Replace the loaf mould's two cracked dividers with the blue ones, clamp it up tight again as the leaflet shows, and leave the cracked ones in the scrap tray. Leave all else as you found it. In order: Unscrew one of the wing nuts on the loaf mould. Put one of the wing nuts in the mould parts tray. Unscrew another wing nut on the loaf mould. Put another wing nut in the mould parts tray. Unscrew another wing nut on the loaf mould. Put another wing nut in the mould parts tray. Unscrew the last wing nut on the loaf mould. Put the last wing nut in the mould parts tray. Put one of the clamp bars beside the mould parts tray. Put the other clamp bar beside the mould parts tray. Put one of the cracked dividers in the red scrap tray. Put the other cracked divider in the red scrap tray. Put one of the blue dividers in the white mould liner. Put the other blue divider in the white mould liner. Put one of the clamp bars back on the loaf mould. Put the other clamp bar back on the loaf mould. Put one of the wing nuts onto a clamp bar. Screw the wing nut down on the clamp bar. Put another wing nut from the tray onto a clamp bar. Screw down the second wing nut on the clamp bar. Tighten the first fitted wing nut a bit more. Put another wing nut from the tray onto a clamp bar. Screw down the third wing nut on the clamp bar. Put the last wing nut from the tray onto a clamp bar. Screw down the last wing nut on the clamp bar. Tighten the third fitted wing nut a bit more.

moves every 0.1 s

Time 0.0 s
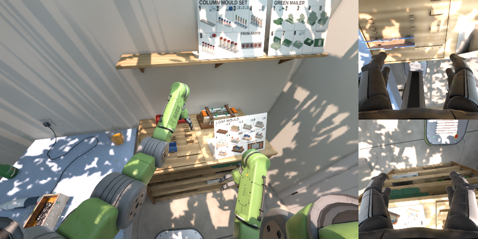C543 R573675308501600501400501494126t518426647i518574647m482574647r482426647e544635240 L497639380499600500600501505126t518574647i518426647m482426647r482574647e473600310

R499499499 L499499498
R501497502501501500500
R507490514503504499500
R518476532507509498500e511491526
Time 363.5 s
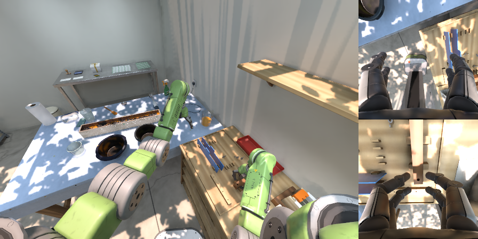C543 R584680314499600501540501408031t518476646i518523647m482524647r482476647e547628246 L497636380499600499600501505126t518574647i518426647m482426647r482574647e473600312

R510470498499510500500i500501500
R522471497499515500500
R532474495500518500500
R539479493500518500500
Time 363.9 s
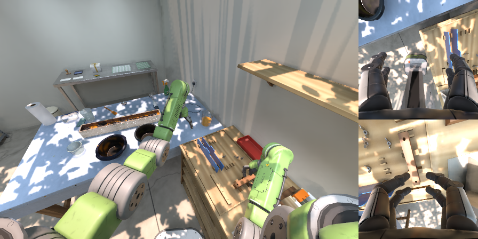C543 R595668313499600501519502402032t518476647i518524646m482524647r482476647e550624250 L497636380499600499600501505126t518574647i518426647m482426647r482574647e473600312

R541483492500518500500i500501500
R539488490499518500500
R535492487499519499500
R534494484500518499500
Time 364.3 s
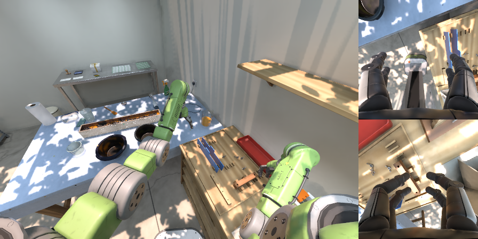C543 R611664308499600501492501400033t518476647i518525646m482524647r482476647e557621255 L497636380499600499600501505126t518574647i518426647m482426647r482574647e473600311

R535494481500518499500
R536495478500518499500
R535496477500518499500
R535496475500518499500
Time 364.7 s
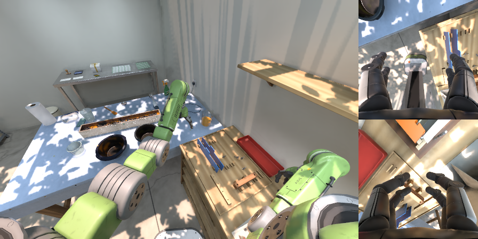C543 R627663300499600501466501406033t518476647i518525646m482524647r482476647e564620257 L497636380499600500600501505126t518574647i518426647m482426647r482574647e473600312

R535496474500518499500
R534497474500518499500
R533498474500518499500
R532499474499518500500
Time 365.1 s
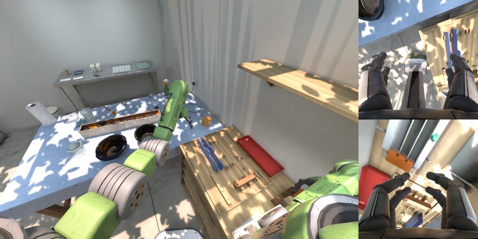C543 R641662289500600501443501418033t518476647i518525646m482524647r482476647e573620257 L496636380499600499600501505126t518574647i518426647m482426647r482574647e473600312

R531499474499519500500
R530500474500519499500
R530500473500518499500
R528501471500518499500
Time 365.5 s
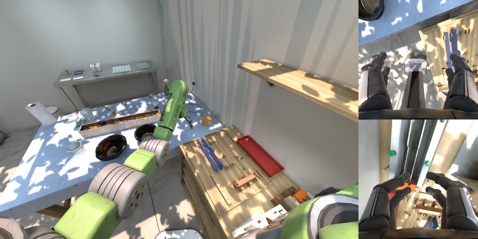C543 R655662278499600501423500436033t518476647i518525646m482524647r482476647e582619256 L496636380499600499600501505126t518574647i518426647m482426647r482574647e473600312

R526501470500518499500
R523504468500517499500
R519505467500515499500
R514507470499511499500
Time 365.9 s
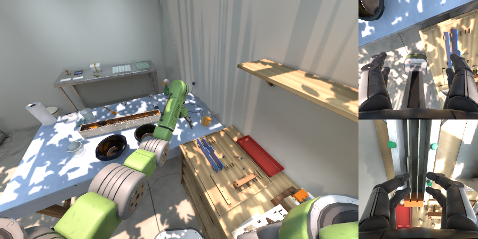C543 R664665265500600501410500456033t518476647i518525646m482524647r482476647e589619252 L496636380499600499600501505126t518574647i518426647m482426647r482574647e472600312

R509507477499506499500
R504505487500502499500
hold
hold
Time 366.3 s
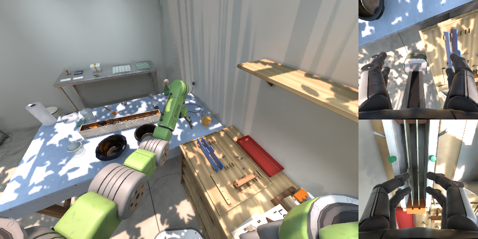C543 R666667261500600501409501459033t518476647i518525646m482524647r482476647e591620250 L496636380499600499600501505126t518574647i518426647m482426647r482574647e472600312

hold
hold
Rt500503500i500498500m500497500r500503500
R498501499t500509500i500492500m500492500r500509500
R498502499t500511500i500488500m500488500r500512500
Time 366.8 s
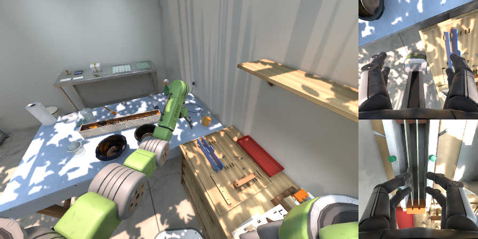C543 R666667261501600501409501459028t518479647i518523646m482522647r482478647e591620250 L496636380499600499600501505126t518574647i518426647m482426647r482574647e473600312

R498503500t500506500m500495500r500505500
R498503500t500504500i500495500m500495500r500506500
R498504500t500503499i500498499m500497499r500504499
R499504499t500509497i500491496m500488496r500512496
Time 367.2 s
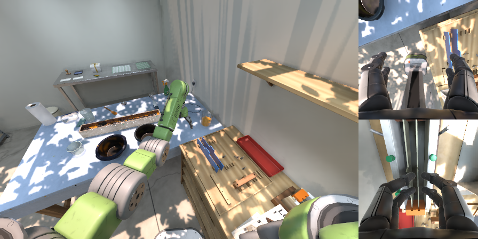C543 R666669262500600501409501459010t518487647i518514646m482514647r482487647e590621250 L496636380499600499600501505126t518574647i518426647m482426647r482574647e473600312

R500503499t500502499i500497499m500497499r500503499
R500502499t500506497i500490496m500491496r500510496
R499503499t500496501i500503502m500504502r500495502
R498503499t500496502
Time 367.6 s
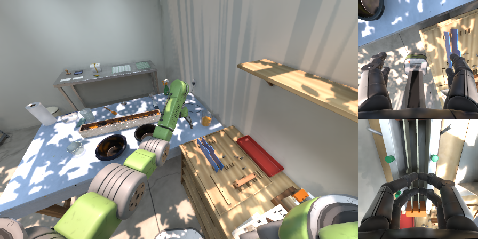C543 R666670262501600501409501459000t518492644i518507644m482508644r482493644e590622250 L496636380499600499600501505126t518574647i518426647m482426647r482574647e473600312

R498503499t500496502
R499503499
R499503499
R499503499
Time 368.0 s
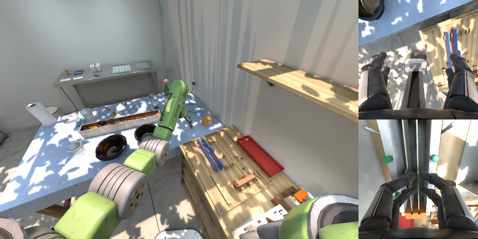C543 R666672262501600501409501459007t518488646i518511646m482512646r482488646e590623250 L496636380499600499600501505126t518574647i518426647m482426647r482574647e473600312

R499504498
R499503498
hold
R499500499
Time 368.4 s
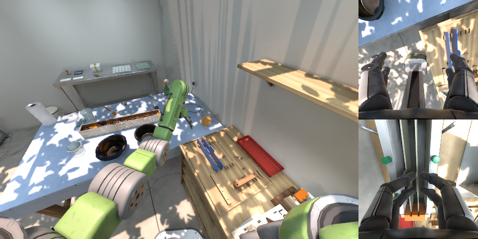C543 R666674261501600501409501459007t518488646i518511646m482512646r482488646e590623250 L496636380499600499600501505126t518574647i518426647m482426647r482574647e473600312

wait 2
Rt500503500i500498500m500498500r500502500
R500499500t500505500i500496500m500495500r500504500
Rr500504500
Rt500505500i500496500m500495500r500505500
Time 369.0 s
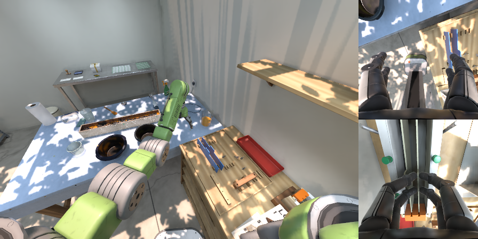C543 R666674262501600501409501459001t518492647i518509646m482509647r482491646e590623250 L496636380499600499600501505126t518574647i518426647m482426647r482574647e473600312

Rt501500500i500501500m500500499r500505500
Rt500504498i500495498m500494497r500505498
Rt500511494i500485492m500484492r500514492
Rt500517491i500475487m500475487r500522487
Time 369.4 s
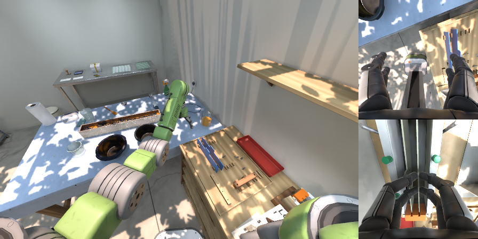C543 R666674262501600501409501459000t519493646i518508646m482508646r482493646e590623250 L496636380499600499600501505126t518574647i518426647m482426647r482574647e473600312

Rt500517491i500475486m500474486r500523486
hold
hold
Ri500477487
R499497499
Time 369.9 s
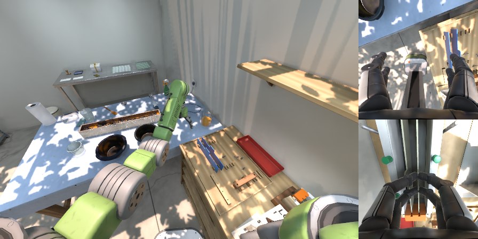C543 R666674262501600501409501459000t519494646i518507645m482507646r482494646e590623250 L496636380499600499600501505126t518574647i518426647m482426647r482574647e473600312

R499496499
R499495499
R499494499
R499493499
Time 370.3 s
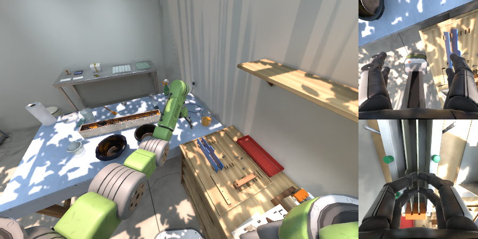C543 R666672262501600501409501459000t519494646i518507645m482507646r482494646e590623250 L496636380499600499600501505126t518574647i518426647m482426647r482574647e473600312

R499493499
R499493499
R499493499
R499493499
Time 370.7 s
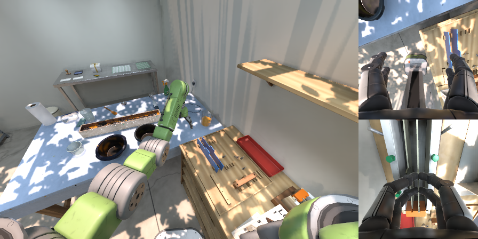C543 R666670262501600501409501459000t519494646i518507645m482507646r482494646e591621250 L496636380499600499600501505126t518574647i518426647m482426647r482574647e473600312

R499493499
R499492498
R499492498
R498493499
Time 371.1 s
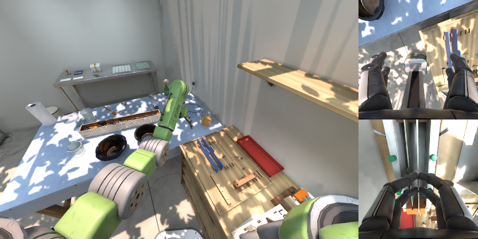C543 R666667262501600501409501459000t519494646i518507645m482507646r482494646e591620250 L496636380499600499600501505126t518574647i518426647m482426647r482574647e473600312

R498493499
R499493499
R499493499
R499493499
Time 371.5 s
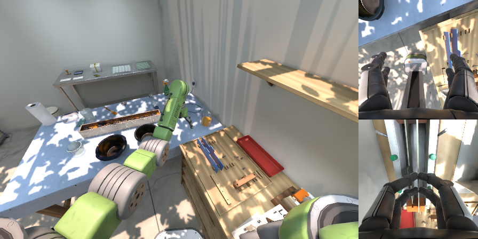C543 R666665262501600501409501459000t519494646i518507645m482507646r482494646e591619250 L496636380499600499600501505126t518574647i518426647m482426647r482574647e473600312

R499493499
R499492499
R499494498
hold
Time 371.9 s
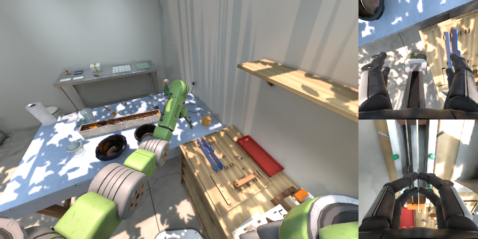C543 R666662262501600501409501459000t519494646i518507645m482507646r482494646e591618250 L496636380499600499600501505126t518574647i518426647m482426647r482574647e473600312

hold
hold
R499496499
R498492499
R498489499
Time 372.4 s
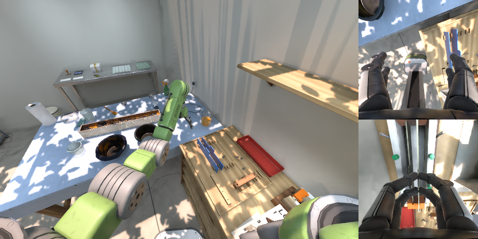C543 R666661262501600501409501459000t519494646i518507645m482507646r482494646e591617250 L496636380499600499600501505126t518574647i518426647m482426647r482574647e472600312

R499487499
R499486499
R499485499
R499485499
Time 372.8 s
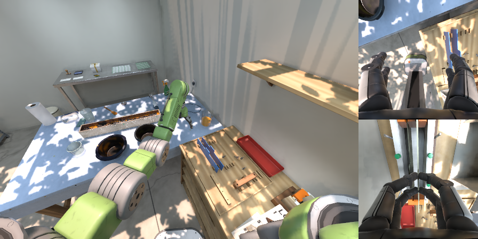C543 R666656262501600501409501459000t519494646i518507645m482507646r482494646e592614250 L496636380499600499600501505126t518574647i518426647m482426647r482574647e473600312

R499484498
R499486499
R498489498e500489500
R494490497501500497500
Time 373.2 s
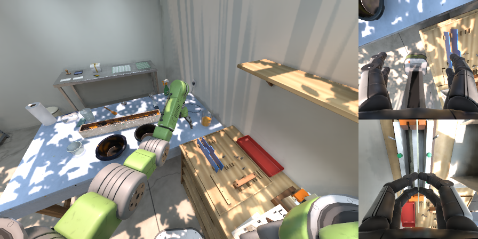C543 R666651262501600501409501459000t519494646i518507645m482507646r482494646e592610250 L496636380499600499600501505126t518574647i518426647m482426647r482574647e472600312

R489492496503501493500
R486492496505500488500
R485491499506500486500e468521494
R484492513506500486500
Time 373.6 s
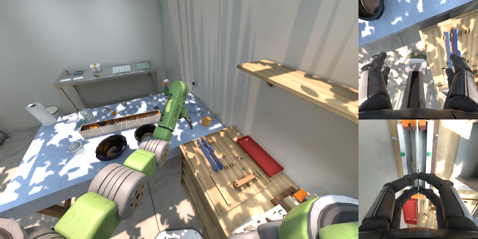C543 R662648261516598507410517460000t519494646i518507645m482507646r482494646e581617248 L496637380499600499600501505126t518574647i518426647m482426647r482574647e472600312

R484493528506500488500
R484495540506500489500
R484497545505500489500
R485499545504500491500
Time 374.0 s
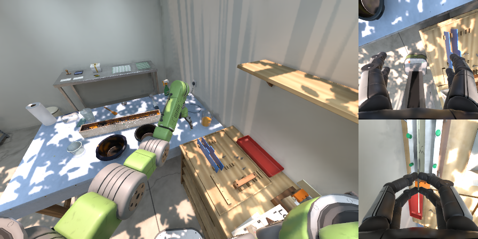C543 R656645277533593514415536462000t519494646i518507645m482506646r482494646e571625250 L496636380499600499600501505126t518574647i518426647m482426647r482574647e473600312

R487500542503500494500
R489500539503500495500
R491500539503500495500
R492501541503499495500
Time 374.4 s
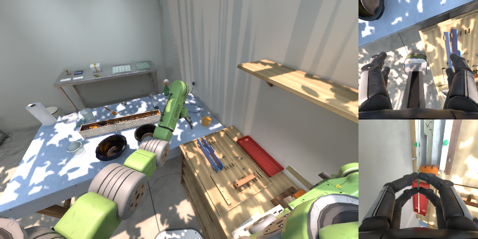C543 R652646294541590517418544464000t519494646i518507645m482506646r482494646e567629254 L497636380499600499600501505126t518574647i518426647m482426647r482574647e473600312

R493502542503499495500
R495502541503500495500
R495503541503500495500
R495503541503500495500
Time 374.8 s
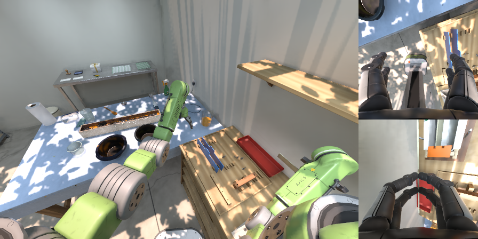C543 R650647312546586520421551465000t519494646i518507645m482506646r482494646e567631260 L496636380499600499600501505126t518574647i518426647m482426647r482574647e473600311

R494503540503500495500t499516491i501477487m501476487r501523486
R493504538503500495500
R492505538503499495500
R491506538502499495500
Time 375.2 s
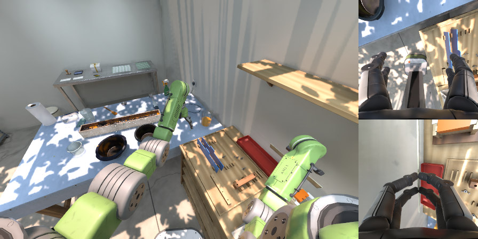C543 R648649330552582523425557467000t518494646i518507645m482507646r482494646e567632266 L496636380499600500600501505126t518574647i518426647m482426647r482574647e473600311

R490508539502500495500
R490512540502500495500
R489515540503499496500
R489518539503499496500
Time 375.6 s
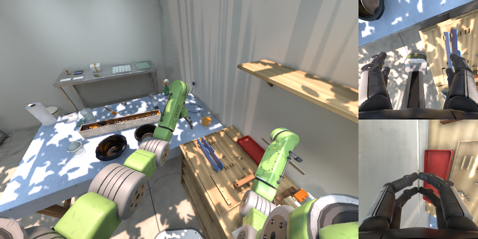C543 R645654347557578525429562468000t518494646i518507645m482507646r482494646e566633272 L497636380499600500600501505126t518574647i518426647m482426647r482574647e473600311

R490520537503500496500
R492522533502500495500
R493523528502499495500
R494527523502499496500
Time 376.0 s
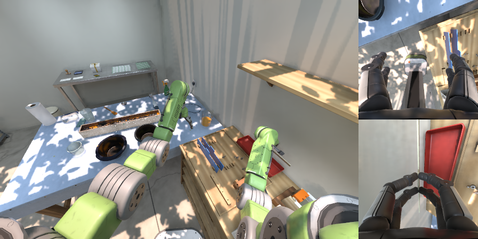C543 R641664362562574527433567470000t518494646i518507645m482507646r482494646e565633279 L497636380499600500600501505126t518574647i518426647m482426647r482574647e473600311

R496532519502500497500
R499537513502500497500
R501538508502500497500
R501533503
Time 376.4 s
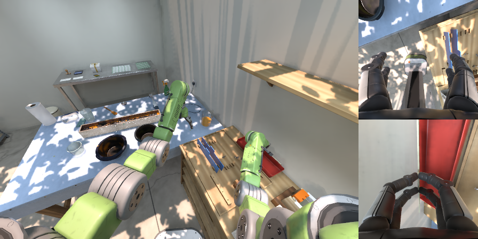C543 R641679369565571528435570471000t518494646i518507645m482507646r482494645e565635282 L497636380499600500600501505126t518574647i518426647m482426647r482574647e473600311

R501523500
R501512498
hold
hold
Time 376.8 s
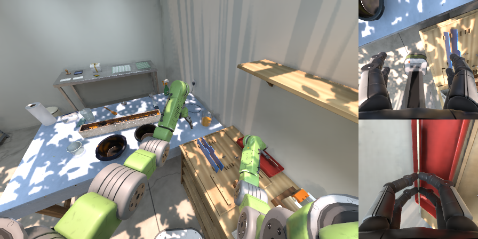C543 R642685369565570529436571471000t518494646i518507645m482507646r482494645e565636282 L497636380499600499600501505126t518574647i518426647m482426647r482574647e473600311

R499499498
hold
R499501498
R499502499
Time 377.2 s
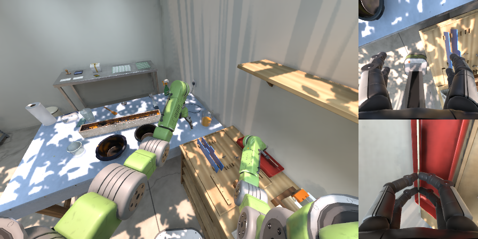C543 R642686369565570529436571471000t518494646i518507645m482507646r482494645e565636282 L497636380499600499600501505126t518574647i518426647m482426647r482574647e473600311

R499503499
R499503499
R498504498
R499503499
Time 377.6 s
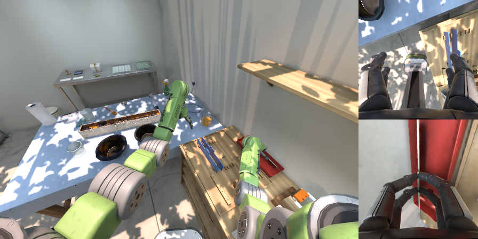C543 R641688369565570529436571471000t518494646i518507645m482507646r482494645e565636282 L497636380499600499600501505126t518574647i518426647m482426647r482574647e473600311

R499503499
R499503499
R498503498
R499502499
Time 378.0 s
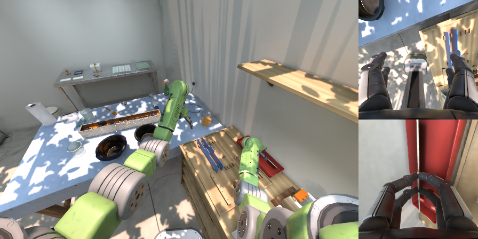C543 R641690369565570529436571471000t518494646i518507645m482507646r482494645e565636282 L497636380499600499600501505126t518574647i518426647m482426647r482574647e473600311

R499503499
R499503499
R499504498
R499504499
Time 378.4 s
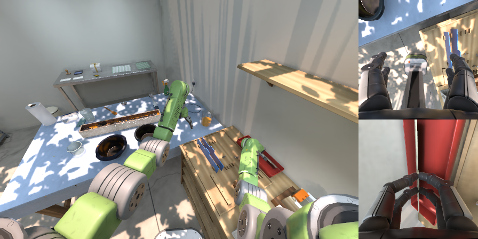C543 R642692369565570529436571472000t518494646i518507645m482507646r482494645e565636283 L497636380499600499600501505126t518574647i518426647m482426647r482574647e473600311

R500504499
R499498499
hold
hold
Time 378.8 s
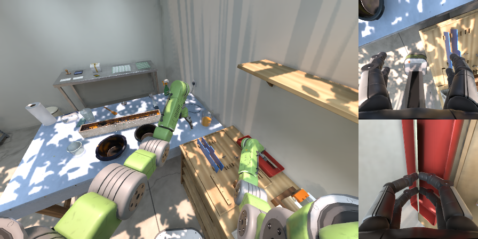C543 R641692369565570529436571472000t518494645i518507646m482507646r482494645e565636283 L497636380499600499600501505126t518574647i518426647m482426647r482574647e473600311

hold
Rt501516492i500476487m500475486r500522488
hold
Rt501513494i500480490m500479489r500518491
Rt500505498i500492497m500492497r500507497
Rt499500500i500501500m500501500r500500499
Rt499499500m500501500r500499500
Rt500498499i500501499m500501499r500499499
Rt500498499i500501499m500501499r500498499
Rt500495500i500505500m500505500r500495500
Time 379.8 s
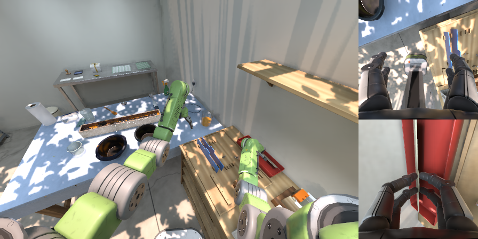C543 R641692369565570529436571471002t518491646i518510646m482510646r482492645e565636283 L497636380499600499600501505126t518574647i518426647m482426647r482574647e473600311

Rt500495500i500506500m500506500r500494501
Rt500495501i500505501
Rm500502500
hold
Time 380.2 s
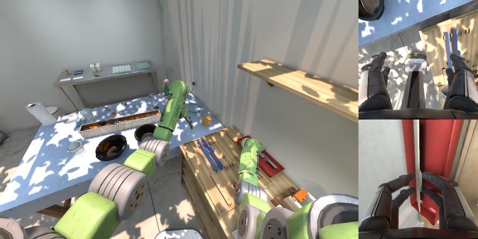C543 R641692369565570529436571471014t518486646i518515646m482515646r482486646e565636283 L497636380499600499600501505126t518574647i518426647m482426647r482574647e473600311

R498497498t501499500
R497496498i500499500
R496494497
R495493497
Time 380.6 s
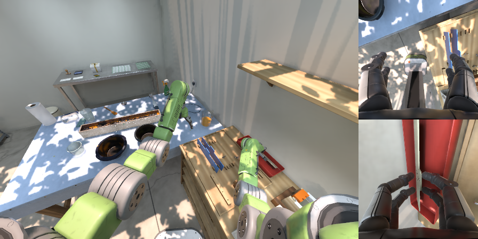C543 R641691369565570529436571471014t519485646i518515647m482515647r482486646e565636282 L497636380499600499600501505126t518574647i518426647m482426647r482574647e473600311

R493491496
R491490495
R488485495
R486481494499500502500
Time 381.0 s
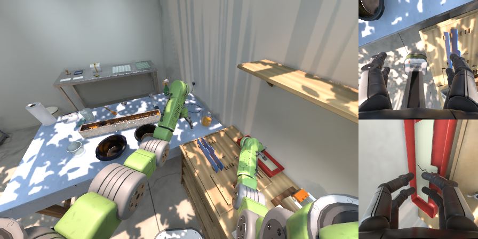C543 R637687367565570529436571472014t519485646i518515647m482515646r482486646e563638279 L497636380499600499600501505126t518574647i518426647m482426647r482574647e473600311

R488473492498500504500
R493468488497500506500
R501467478497500508500
R508470466496500509500
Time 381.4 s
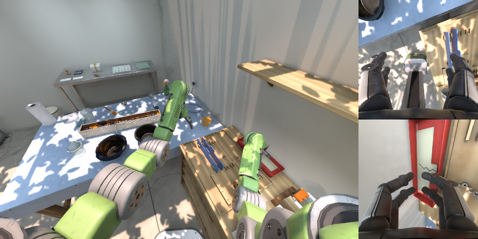C543 R635675362559576527431565469014t519485646i518515647m482515646r482486646e562636277 L497636380499600499600501505126t518574647i518426647m482426647r482574647e473600311

R512475458495500509500
R513478455495500509500
R514482456496500510500
R514486457496501510500
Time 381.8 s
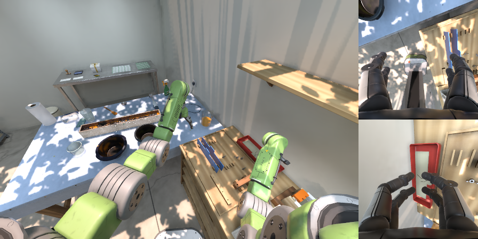C543 R639667345548584523423554465014t519485646i518515647m482515646r482486646e565635271 L497636380499600499600501505126t518574647i518426647m482426647r482574647e473600311

R515488456495501509500
R515489456495500509500
R516491456495500509500
R516493455496501509500
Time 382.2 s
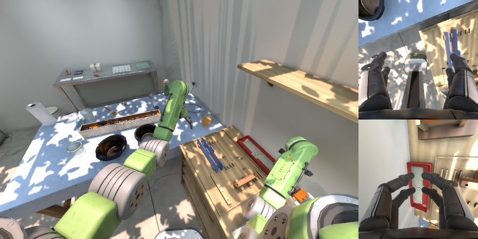C543 R646663327537591517417541463014t519485646i518515647m482515646r482486646e570632266 L497636380499600499600501505126t518574647i518426647m482426647r482574647e473600311

R516495455496501509500
R516496456495500509500
R516497456495500509500
R517498457496500508500
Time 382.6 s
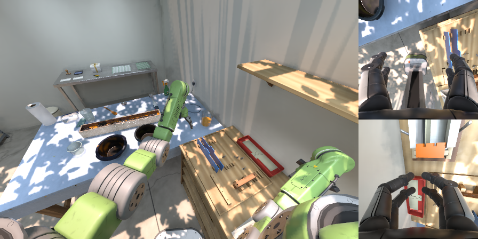C543 R652661309525596512412528461014t519485646i518515647m482515646r482486646e575628263 L496636380499600499600501505126t518574647i518426647m482426647r482574647e473600311

R517500457497500507500
R518500457497500507500
R519500458496500507500
R520501458496500507500
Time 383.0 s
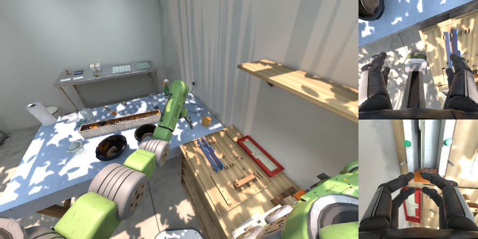C543 R660662292515599508410517460014t519485646i518515647m482515646r482486646e583624259 L496636380499600499600501505126t518574647i518426647m482426647r482574647e473600311

R519502459496501507500
R518502459497501507500
R518505459497500506500
R517508460497500505500
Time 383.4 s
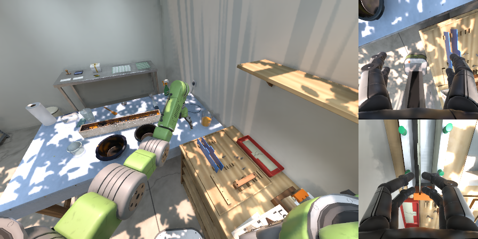C543 R668664275504600503409505459014t519485646i518515647m482515646r482486646e592619255 L496636380499600499600501505126t518574647i518426647m482426647r482574647e473600311

R513509467498500503500
R509508475498500502500
R504505486
hold
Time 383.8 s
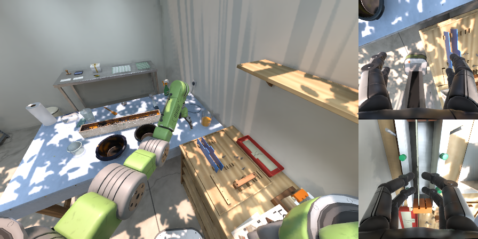C543 R672668264500600501409500459014t519485646i518515647m482515646r482486646e596617252 L496636380499600499600501505126t518574647i518426647m482426647r482574647e472600312

hold
hold
R499499498
R499501498
